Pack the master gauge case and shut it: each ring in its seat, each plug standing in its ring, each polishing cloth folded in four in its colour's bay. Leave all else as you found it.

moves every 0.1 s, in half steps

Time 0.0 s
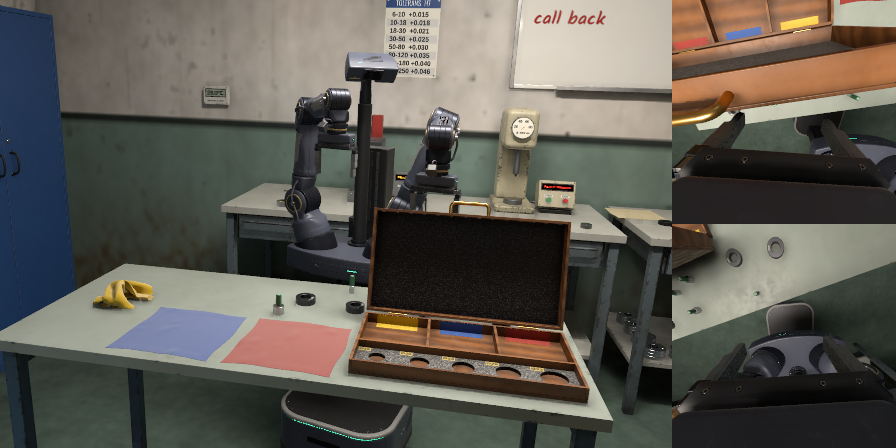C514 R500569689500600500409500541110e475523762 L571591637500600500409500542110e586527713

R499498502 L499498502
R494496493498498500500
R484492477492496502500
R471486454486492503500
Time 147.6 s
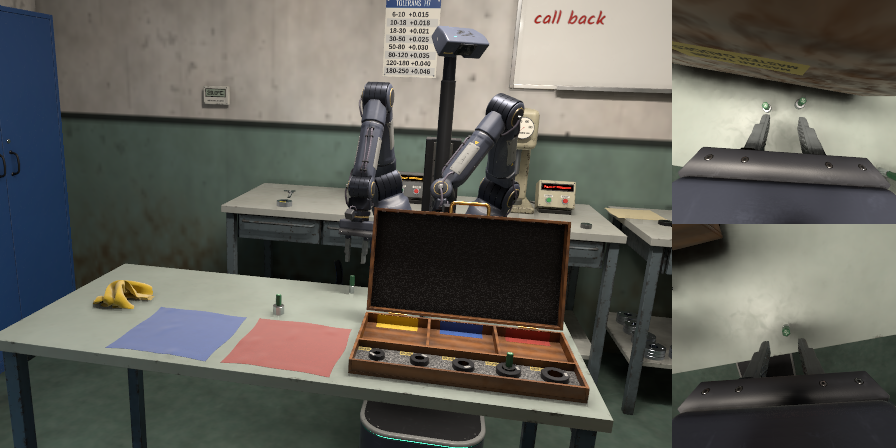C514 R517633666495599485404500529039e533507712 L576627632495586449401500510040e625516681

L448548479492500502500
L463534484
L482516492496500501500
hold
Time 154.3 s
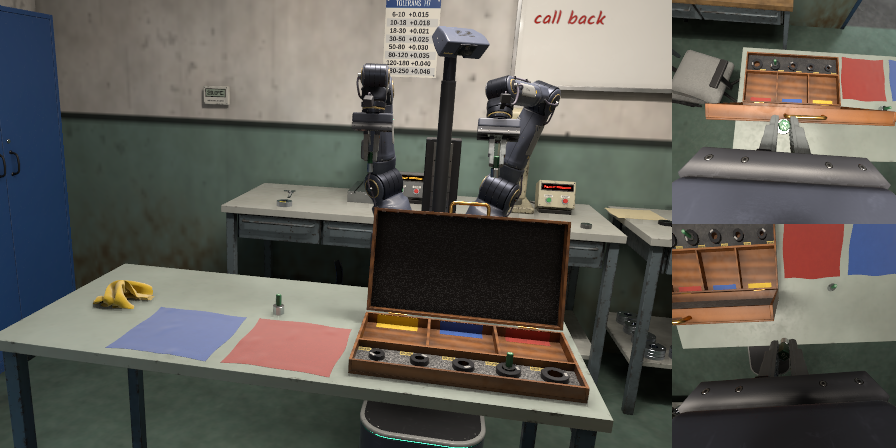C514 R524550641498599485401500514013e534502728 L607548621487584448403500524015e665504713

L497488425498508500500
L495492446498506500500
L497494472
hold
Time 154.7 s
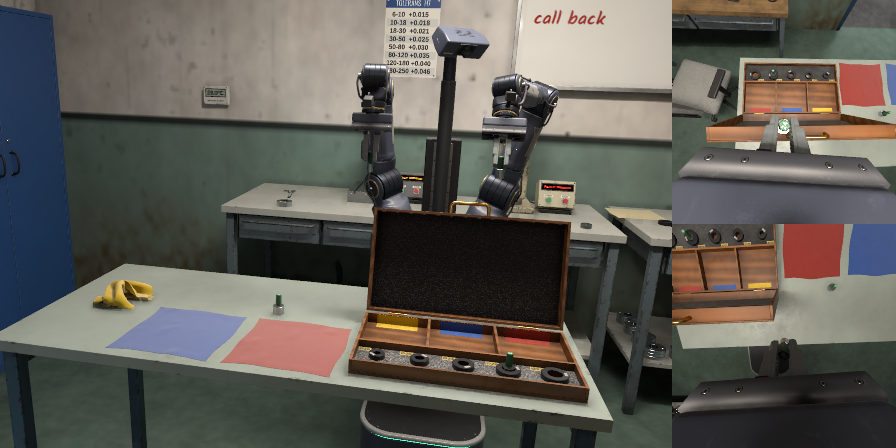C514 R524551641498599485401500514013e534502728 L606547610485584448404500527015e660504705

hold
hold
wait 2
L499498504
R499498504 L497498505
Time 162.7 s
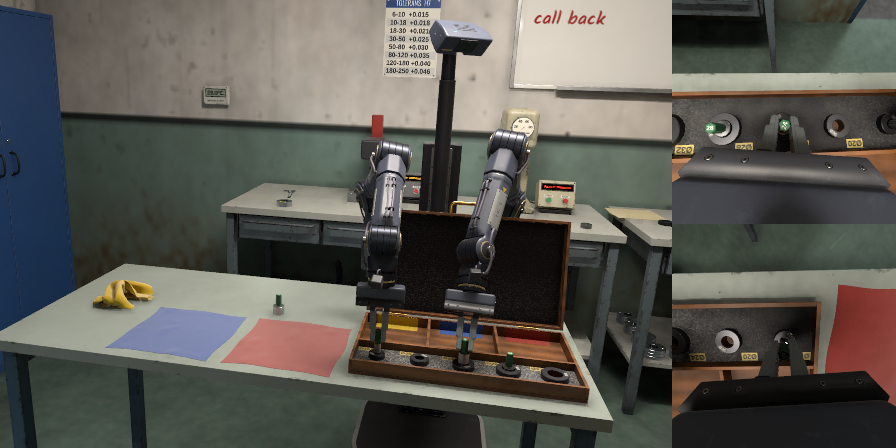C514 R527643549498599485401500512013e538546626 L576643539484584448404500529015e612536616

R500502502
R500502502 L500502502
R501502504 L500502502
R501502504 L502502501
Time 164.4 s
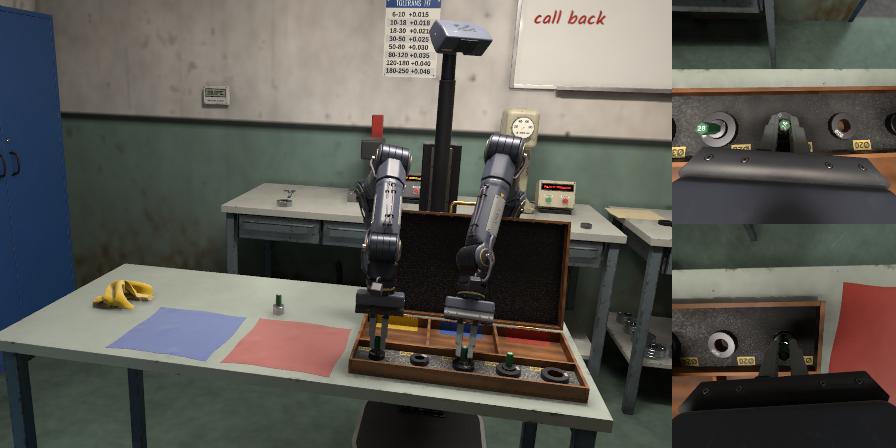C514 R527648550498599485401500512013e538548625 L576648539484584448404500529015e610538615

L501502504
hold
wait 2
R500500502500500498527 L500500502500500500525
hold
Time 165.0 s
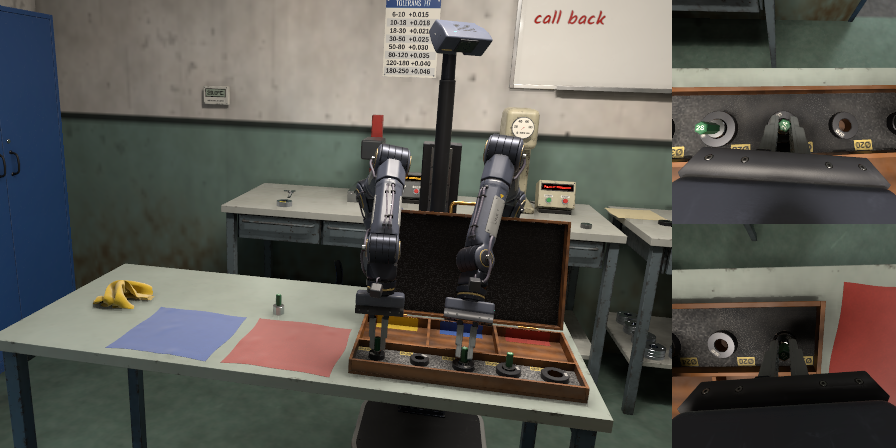C514 R527648550499599485401501512013e538548625 L576648539484584448404500529015e609539615

hold
hold
hold
hold
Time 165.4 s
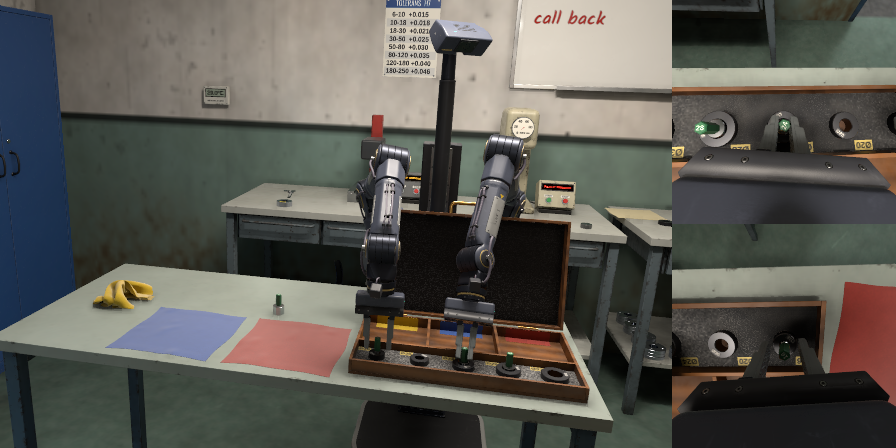C514 R528648549499599485401501512040e537549625 L576648539484584448404500529016e609539615

R500498502
hold
hold
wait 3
R500484502e508498500 L500484502
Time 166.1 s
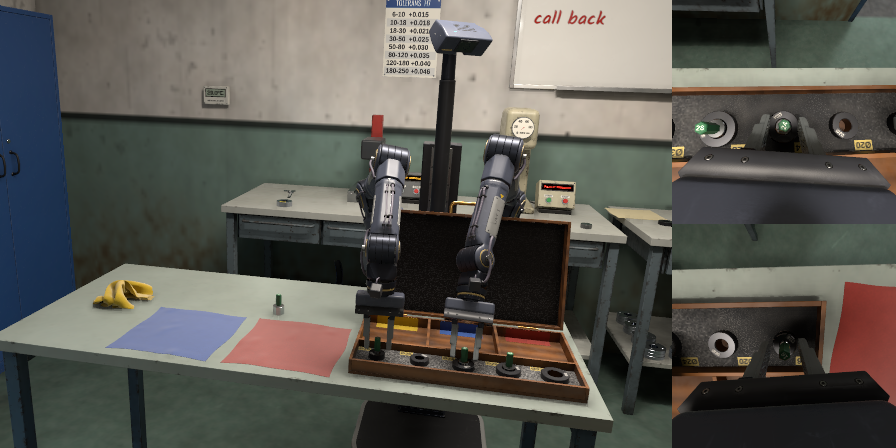C514 R528648549499599485401501512040e538549625 L576648539484584448404500529040e609539615

R501466504 L500468502
R501440504 L503444503
R497424505 L507428504
R493412506498502500500 L512416505502500500500e561462514
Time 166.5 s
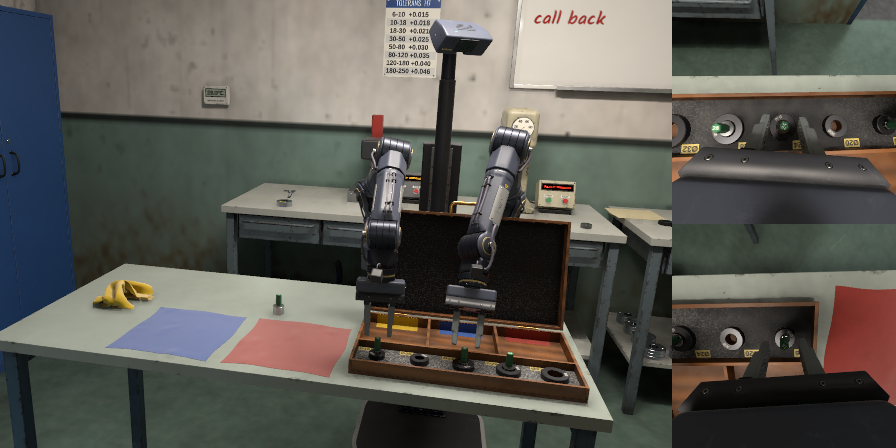C514 R527640550499599485401501512040e538543628 L576640539484584448404500529040e614533618

R491408506496504501500 L516412507506500499500
R492410508492506502500 L520414506507500496500
R492410510490506502500 L520414508510500498500
R488408511488506503500 L522412507512500497500
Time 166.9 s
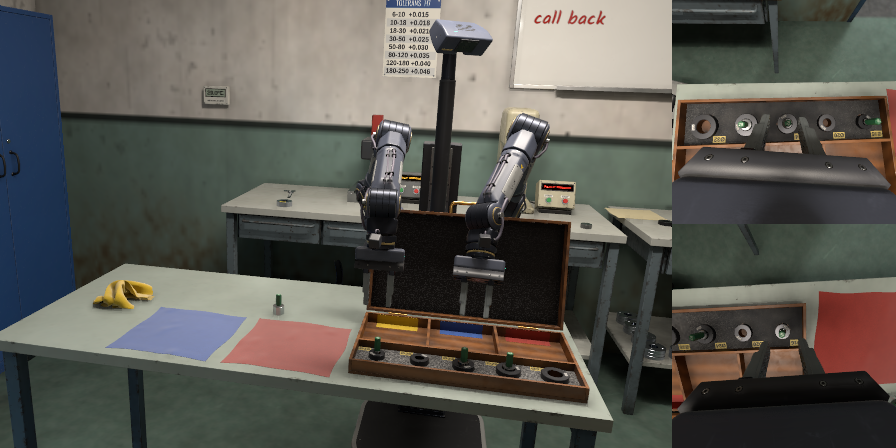C514 R526619551497598480401500515040e538532635 L580621541486587452404500529040e627525622

R488408509490504502500 L522408505510498498500
R487406507490506502500 L522408505509498496500
R487406507490506502500 L521408509509500496500
R491406512490506502500 L523408511512500497500
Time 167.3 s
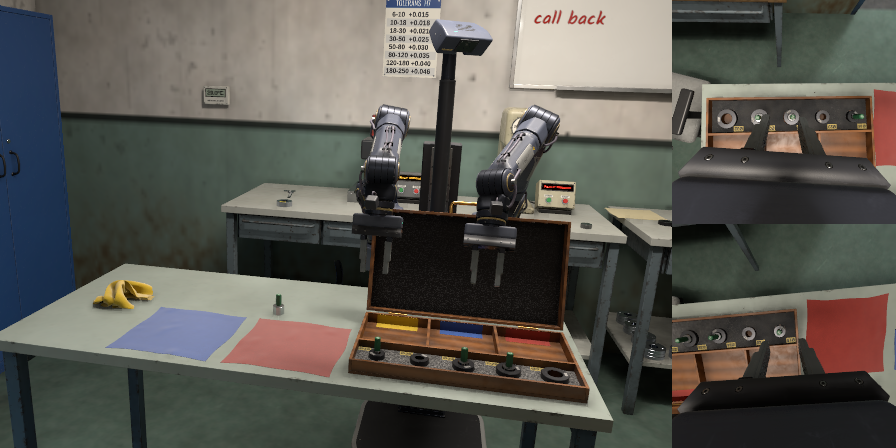C514 R523600552495596473402500519040e538523643 L585602542488590458404500528040e634521626

R489406521488506503500 L527404512512498497500
R490412529488506503500e504460551 L529408518510498498500
R494420536490506502500e504462552 L530412522509500496500
R497428548494504501500e501464555 L533418527507502496500
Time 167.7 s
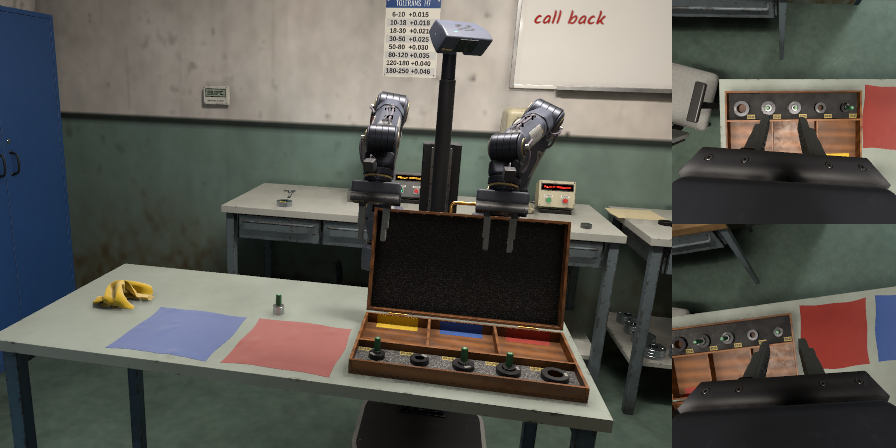C514 R521582557492594466403500523040e538514654 L591583545490593465404500528040e638517631

R495432559 L536420531504504499500
R496440571500502500500 L542424539502506500500
R498448579500504500500 L545428545500508500500
R500452586 L547430551500508500500
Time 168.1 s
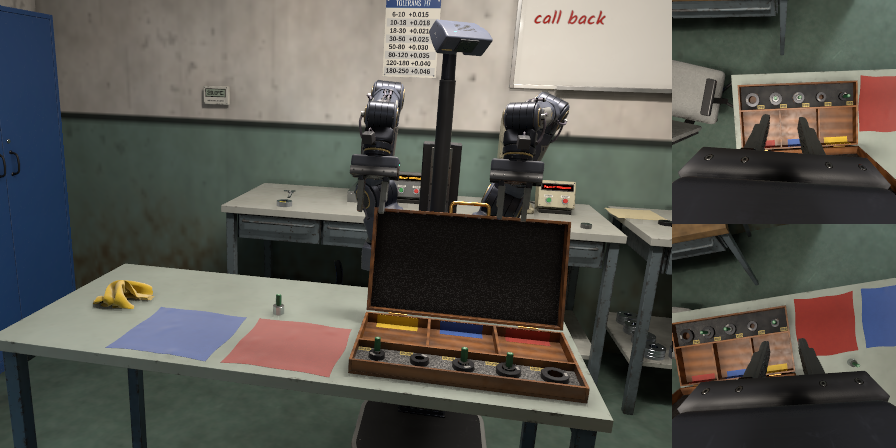C514 R521570571491593465403501525040e536506669 L599567552489594467405500532040e644512640

R502454588500504500500 L545436553500506500500
R504456587 L537448543500504500500
R504458587500502500500 L530460532500504500500
R502468571500502500500 L514480517
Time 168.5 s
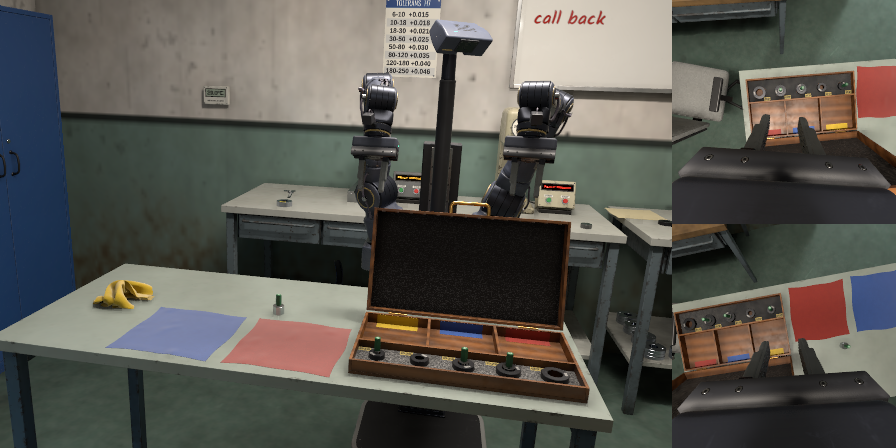C514 R521561589491593464404501527040e528501688 L607556561488594467407500535040e650508649

R500476553
R501486529
L500498500
hold
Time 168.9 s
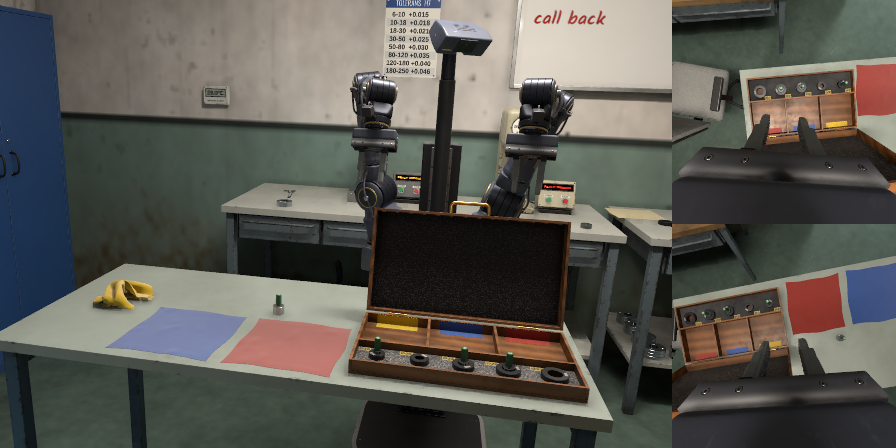C514 R521558595491593464404501527040e524500695 L608555561488594468407500536040e650508649

R500498502
B499500500
B492501500
B478503500
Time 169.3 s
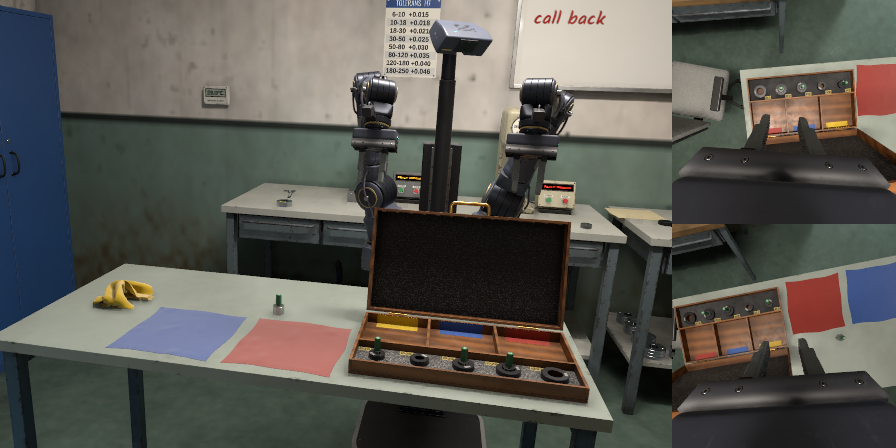C514 R521558596491593465404501527040e524500696 L608555561488594468407500536040e651508651

R502496508498500500500 B462505499
B450506499
L502496508 B443506499
B443506499
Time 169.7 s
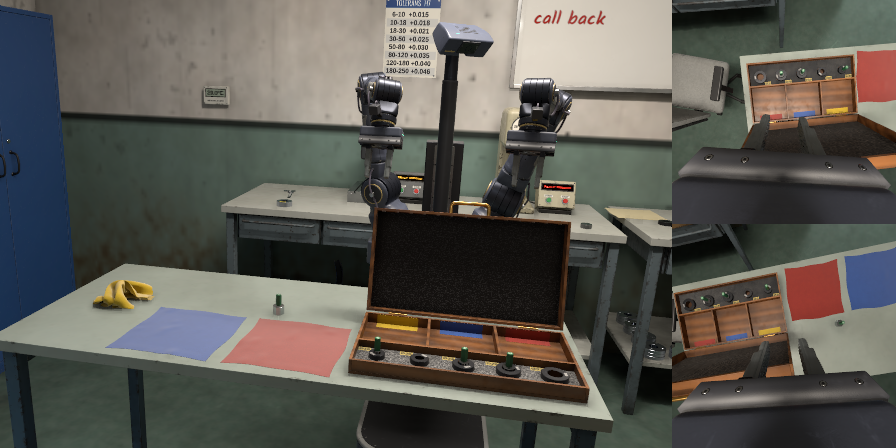C514 R527557616490593464404501528040e529500715 L614555581487594467407500536040e657508669

B446507499
B454506499
B468504500
B483502500
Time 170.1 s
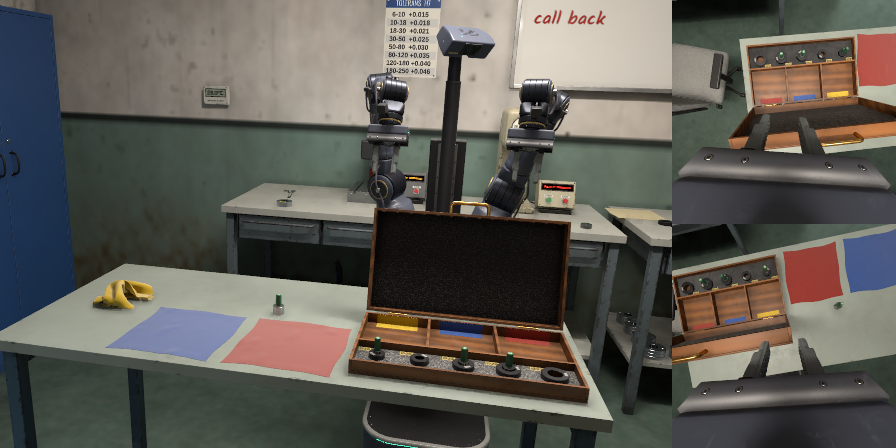C514 R533557634490593464404501528040e536500732 L620555599487594467407500536040e662508686

hold
hold
hold
R501498506
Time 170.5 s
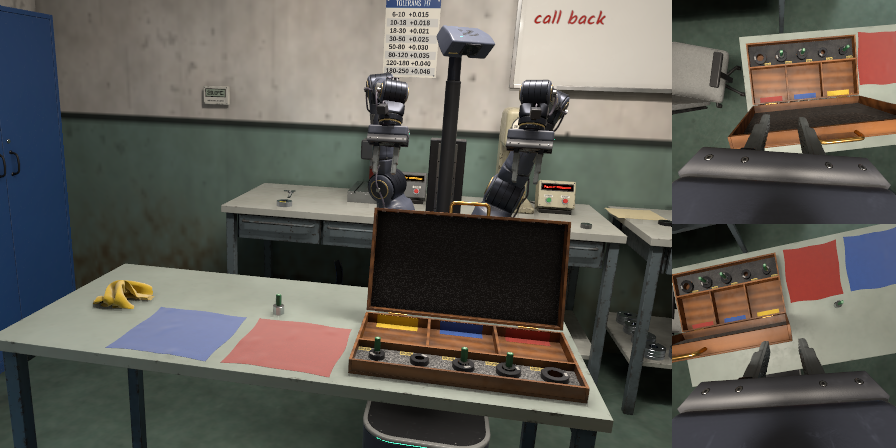C514 R533558634490593464404501528040e536500733 L619555599487594468407500536040e662508687

hold
hold
hold
R509512510
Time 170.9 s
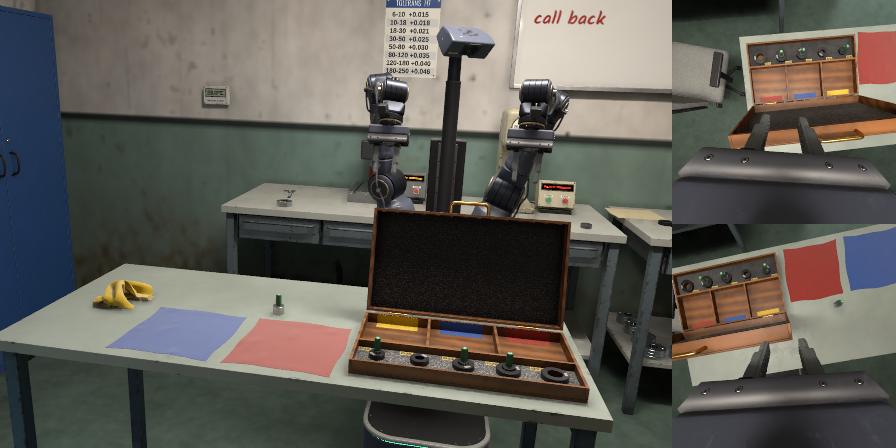C514 R533558634490593464404501528040e536500734 L620555600487594468407500536040e662508688

R519528518498502500500
R532548530498504500500
R540562538498506500500
R545570541498506500500
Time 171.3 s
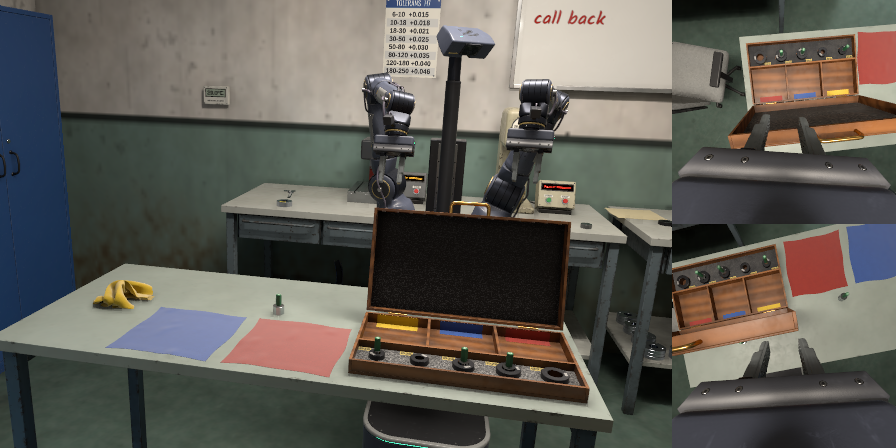C514 R539567639489592463405501530040e534500737 L620555600487594468407500536040e662508688

R547570540496506501500
R548568536496506501500
R550568529498506500500
R554566520500506500500
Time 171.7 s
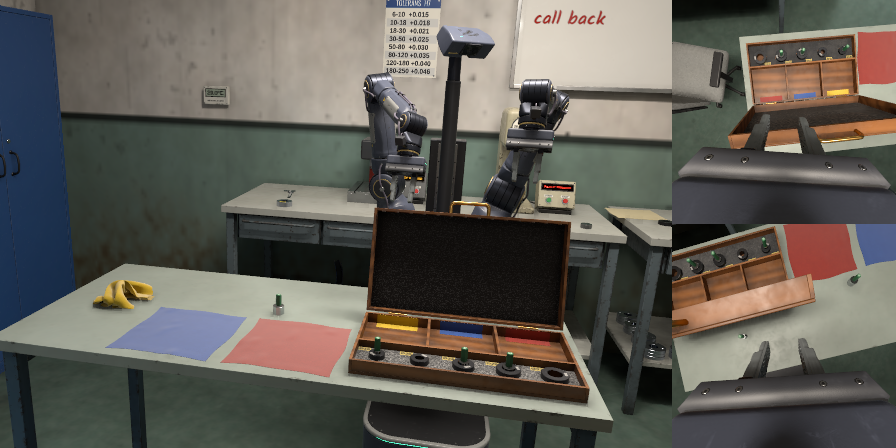C514 R549581646486591462406501535040e536500738 L620555600487594468407500536040e662508688

R557562513500506500500
R561562506
R564564501500504500500e587504467
R563562497500504500500e590510464
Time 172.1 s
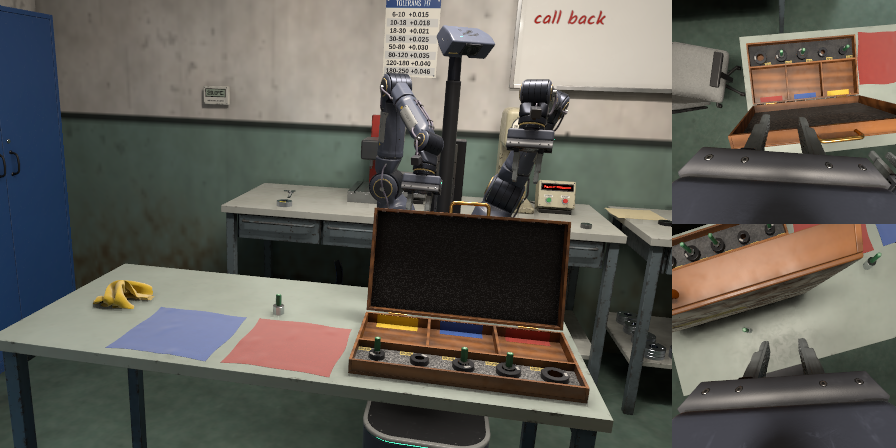C514 R561595647484591462408500538040e551500733 L620555599487594468407500536040e662508688

R565560495500504500500
R562560492
R559562490500504498500
R556562487
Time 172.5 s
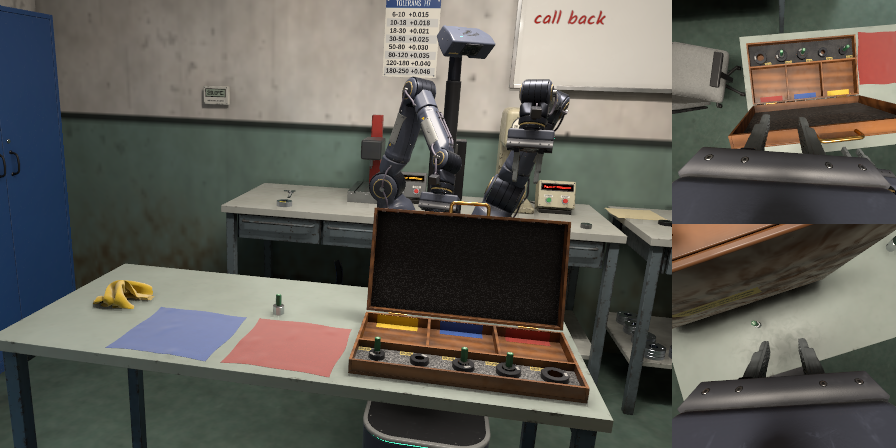C514 R573606645483591463408500540040e569504725 L620555599487594468407500536040e662508688

R553564481500502498500
R548566470
R543568463
R533568457
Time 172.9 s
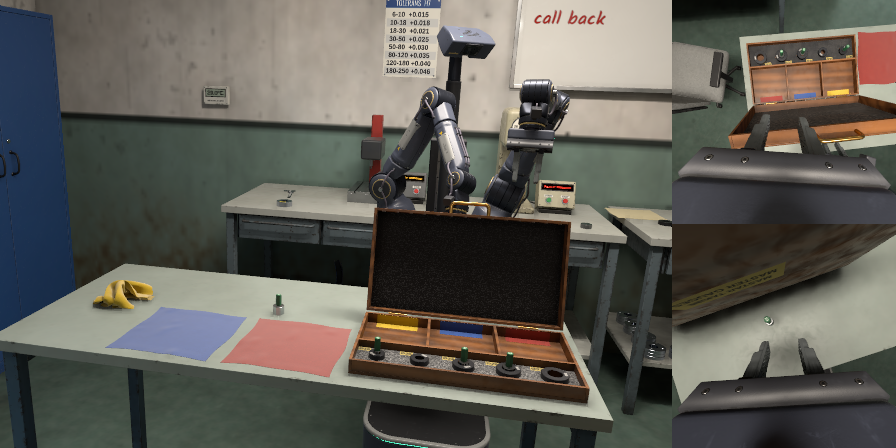C514 R585622639483591463409500542040e583512714 L620555599487594468407500536040e662508688

R525566457
R518554463
R514540472
R509520486
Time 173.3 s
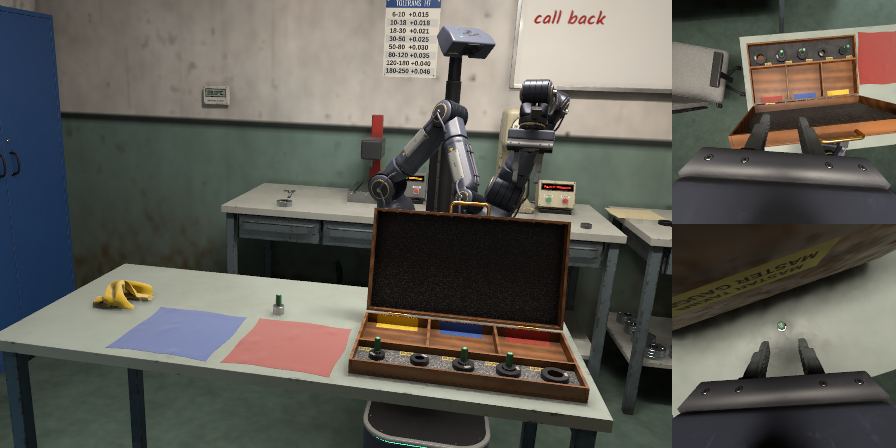C514 R589634631483591463409500542040e590521703 L620555599487594468407500536040e662508688

hold
hold
R499498502
R498500500
R494508493
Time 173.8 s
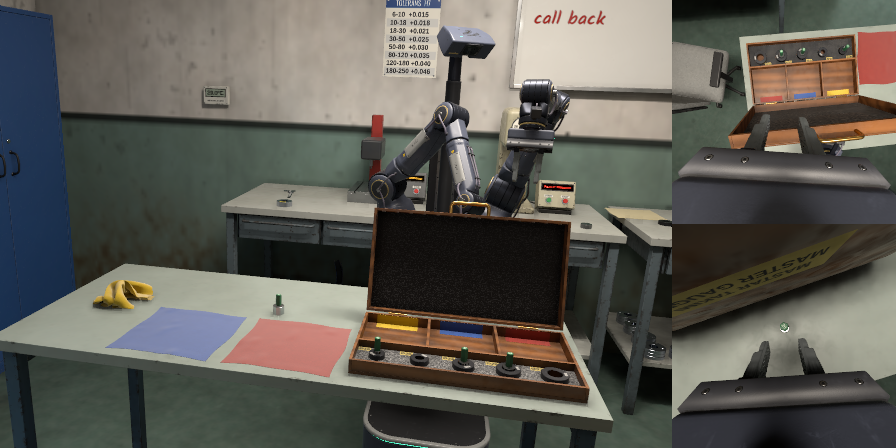C514 R590635630483591463409500542040e590522703 L620555599487594468407500536040e662508688

R490520484
R484534477
R481542472499500502500
R484538477
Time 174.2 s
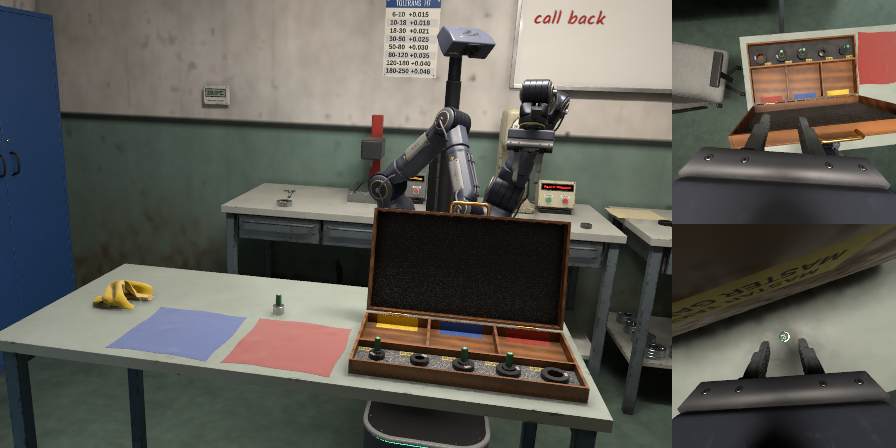C514 R587641625483591463409500542040e591527696 L620555599487594468407500536040e662508688

R490530486
R493526489500500498500
R491526490
R492522492
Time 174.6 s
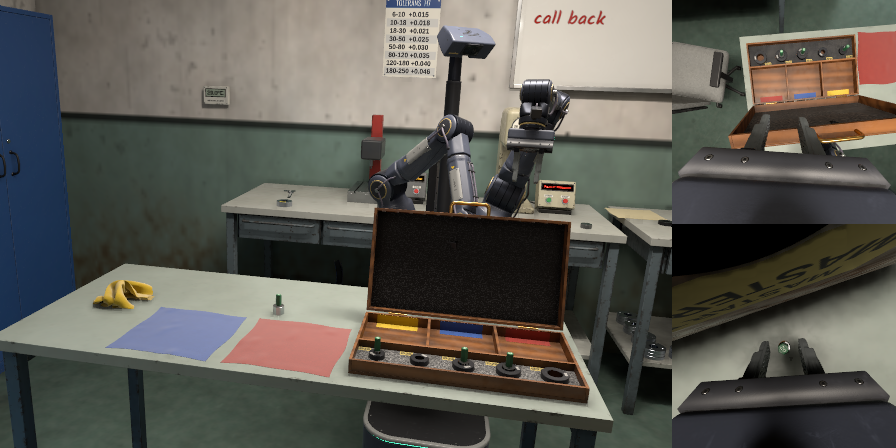C514 R586648622483591463409500542040e592532691 L620555599487594468407500536040e662508688

R494516493
hold
R498502500
hold
R499498502500500500460
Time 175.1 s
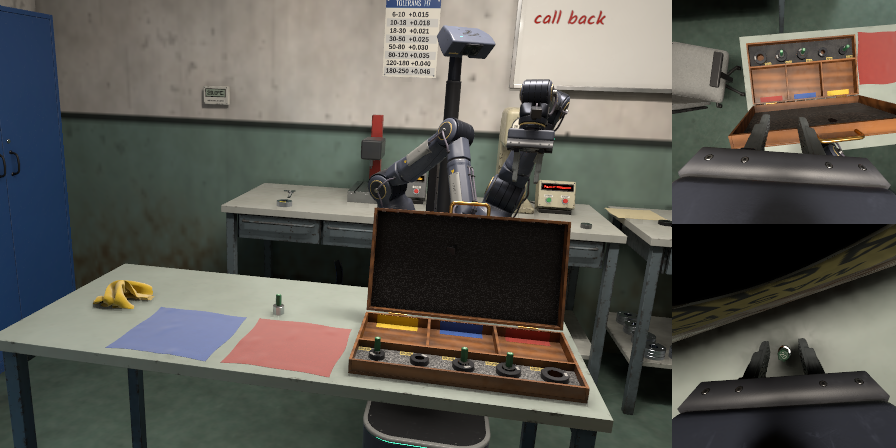C514 R585650621483591463409500542040e592534690 L620555599487594468407500536040e662508688

hold
hold
hold
hold
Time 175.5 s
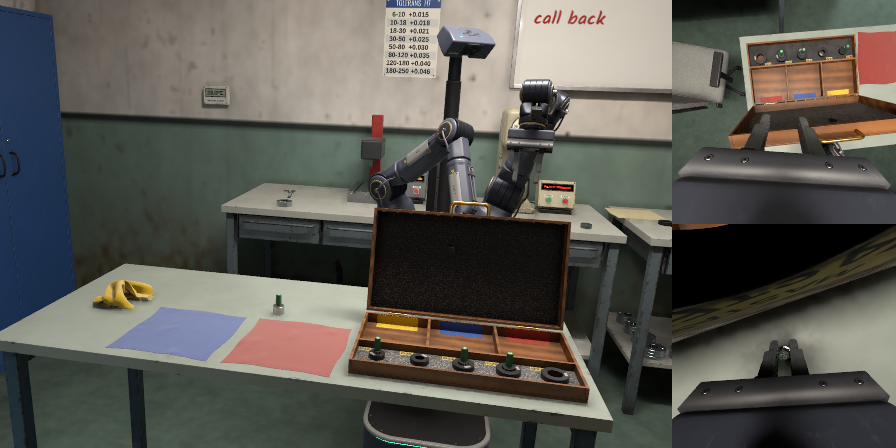C514 R585650621483591463409500542013e592534690 L620555599487594468407500536040e662508688

hold
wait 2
R499490504
R498476511
R496454526
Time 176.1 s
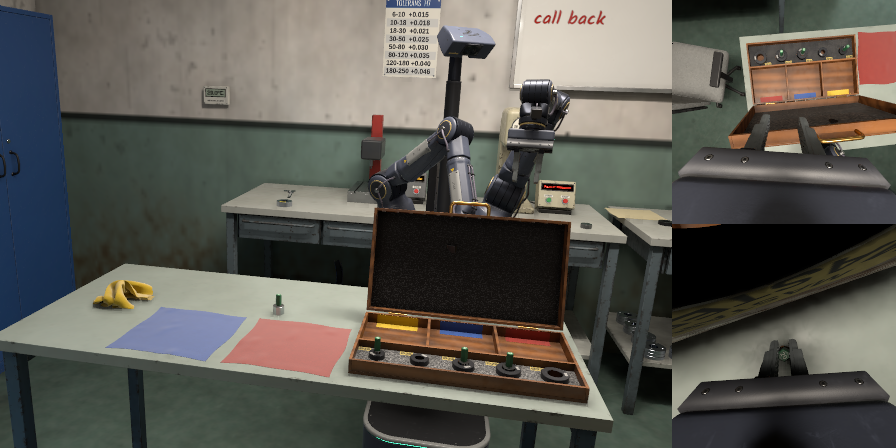C514 R585648622483591463409500542013e592532691 L620555599487594468407500536040e662508688

R491438541
R487430548
R484428553
R482426556
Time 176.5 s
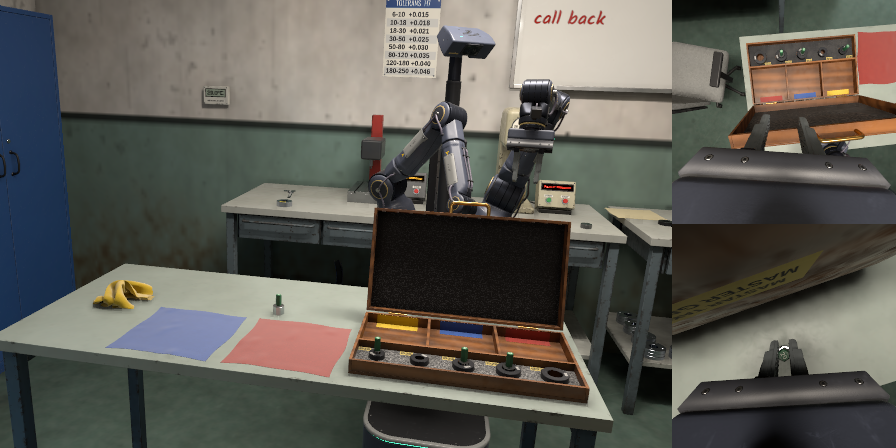C514 R583635631483591463409500542013e587521702 L620555599487594468407500536040e662508688

R483426557
R476424555
R466426549
R457428543
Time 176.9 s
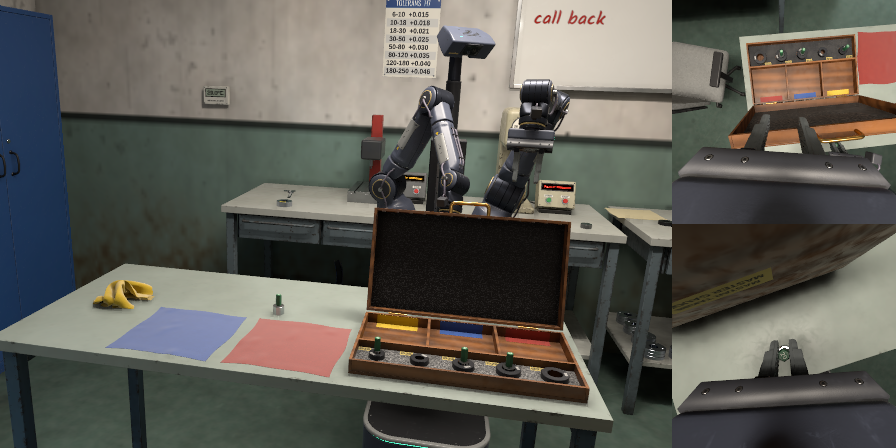C514 R578619641483591463409500542013e578509717 L620555600487594468407500536040e662508688

R449432537500498500500
R439434529500496500500
R429436523
R426436517500498502500
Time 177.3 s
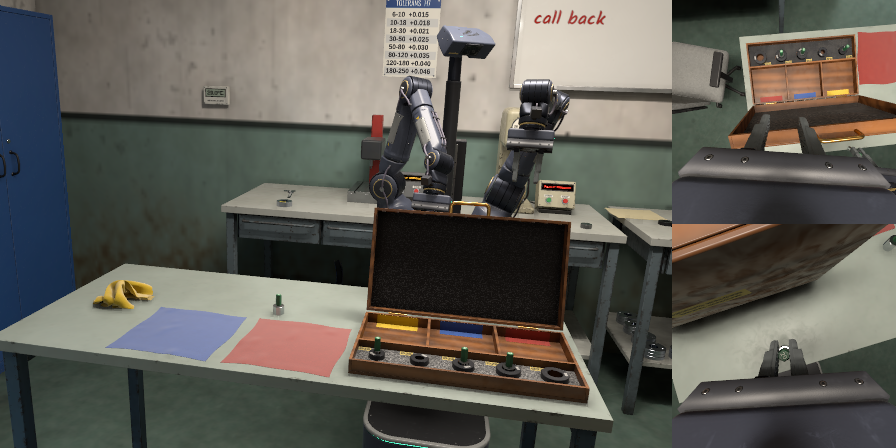C514 R566606647484591462408501540013e562502728 L620555599487594468407500536040e662508688

R426436515500496502500
R428436515
R428440515498498500500
R426438507498498500500
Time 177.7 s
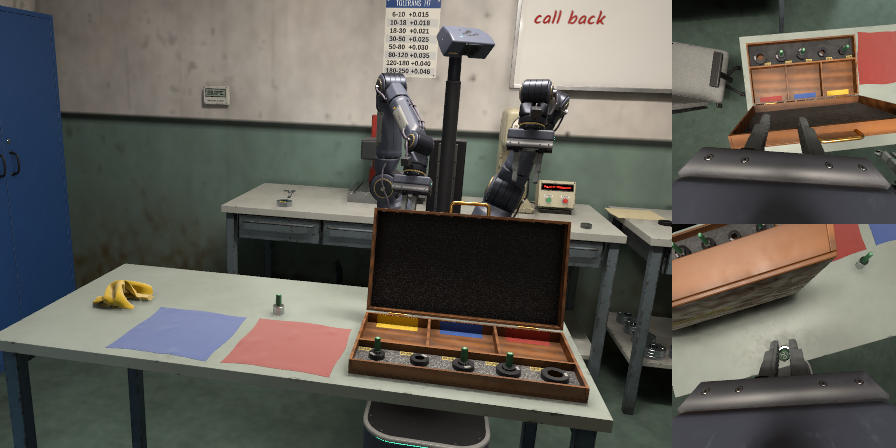C514 R551593650485591462407500538013e542500738 L620555599487594468407500536040e662508688

R424436499500496502500
R428434490
R429434486502498501500
R431434479
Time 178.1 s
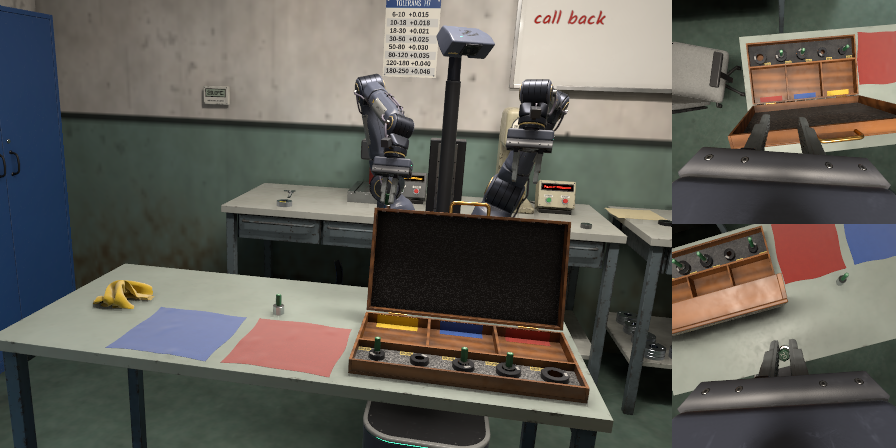C514 R536580649486592462406500535013e526502743 L620555599487594468407500536040e662508688

R432434473502498500500
R437434470
R439434467500498500500
R437432468500498500500
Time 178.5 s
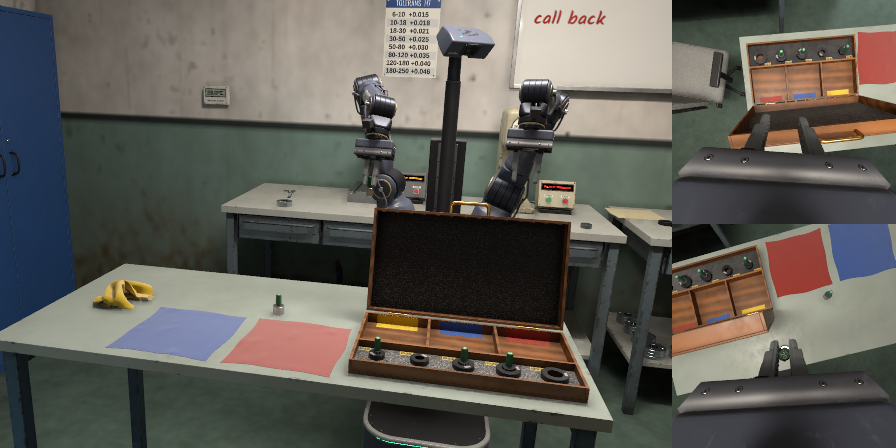C514 R522567642487592463406500534013e526502741 L620555599487594468407500536040e662508688

R437434470502498500500
R448444473
R466458477
R483476488
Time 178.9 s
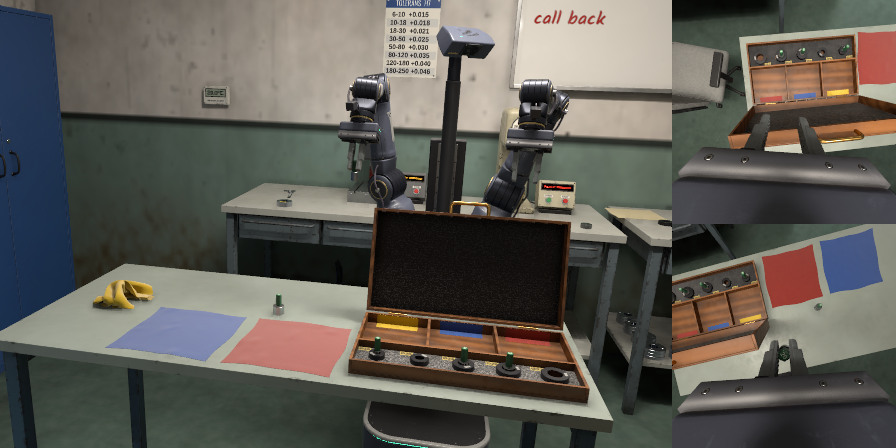C514 R512556636488593464406500533013e532501735 L619555599487594468407500536040e662508688

hold
hold
hold
hold
hold
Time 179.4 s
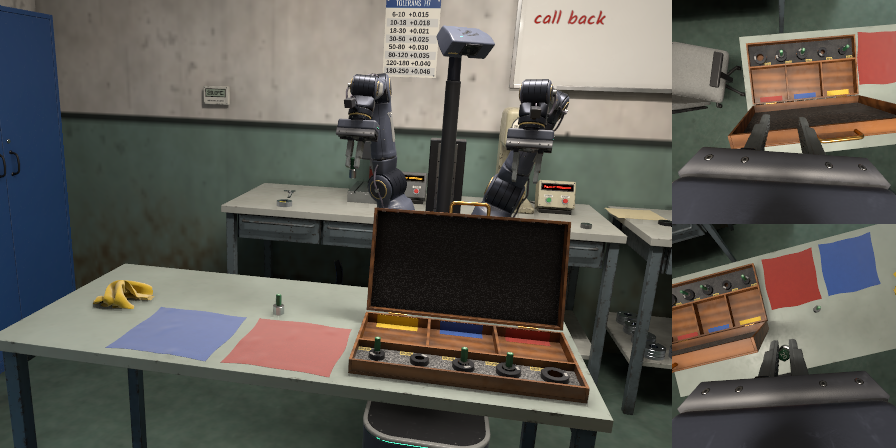C514 R511554636487592464406500533013e532501734 L620555600487594468407500536040e662508688

B501495500
B503486500
B505474500
B507464500
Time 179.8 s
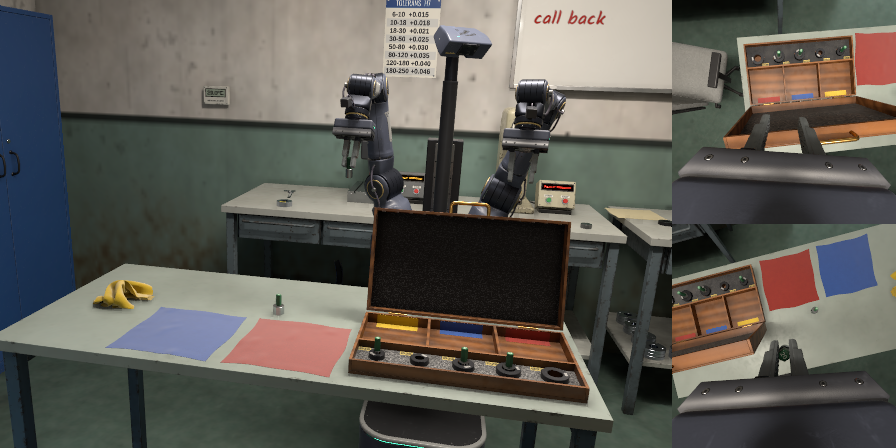C514 R506554636487592464406500533013e527501734 L615555599487594468407500536040e657508688

B509455500
B510448500
R501498504500498500500 B511441499
B512436499
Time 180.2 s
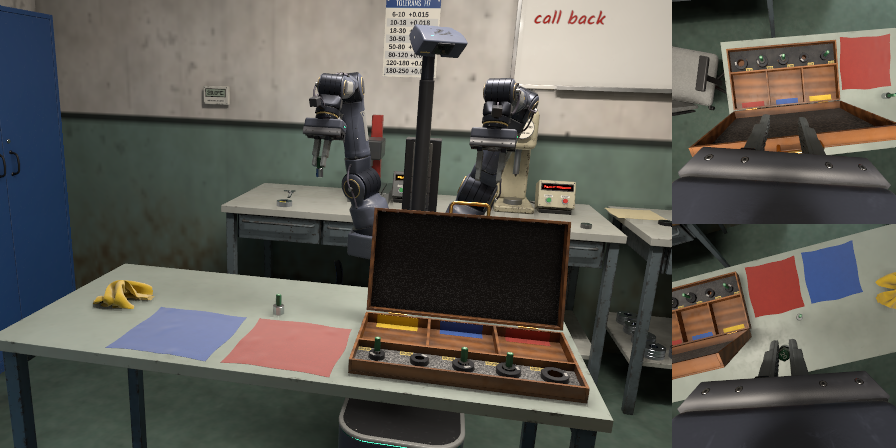C514 R484554636487592464406500533013e506501734 L593555599487594468407500536040e636508688

B513432500
B514431500
B514431499
B513432499
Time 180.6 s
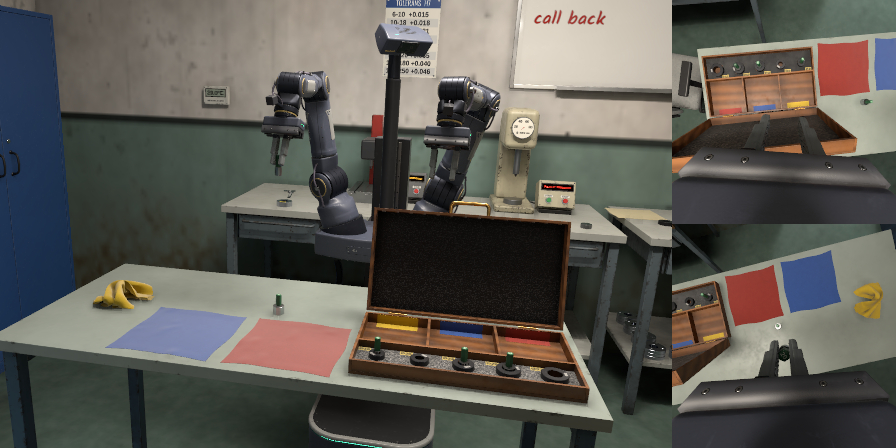C514 R455554636488593464406500533013e476501734 L563555599487594468407500536040e606508688

B512436500
B512440500
B510448499
R506498501 B509455499
